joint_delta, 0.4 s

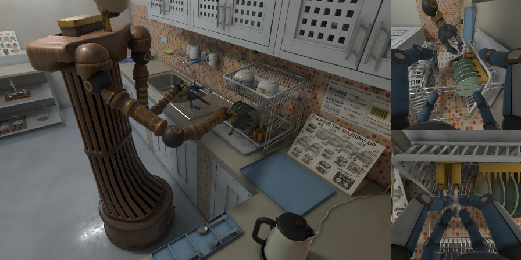R joints 17 63 -92 84 29 -34 -4, 833 220 159, 59 61 -52, -26 76 60, 24, tips 0 -22 179, 22 0 179, 0 22 179, -21 0 179. L joints 65 -11 -1 124 88 -99 -22, 471 404 211, 84 -54 -10, -44 -56 -70, 129, tips 0 74 179, 74 0 179, 0 -75 179, -74 0 179. Torso joints 404. Base. Camera 799 -1179 980, -20 82 -54, 97 24 0

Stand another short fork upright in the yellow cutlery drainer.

R556502479582490471515501t500500500i500500500m500501500r500500500 L500501500500499501501501t500500500i501500500m500500500r499500500 B500500500
